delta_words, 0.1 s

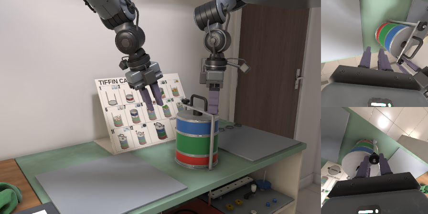R 169 206 871, -1 100 0, -20 0 -98, 29. L -16 190 856, 33 93 18, 81 -37 45, 24. Base. Camera 414, 0 23 97, 100 -1 0

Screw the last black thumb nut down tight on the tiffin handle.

R right 1 tipaway 0 open 15 L right 0 B500500500
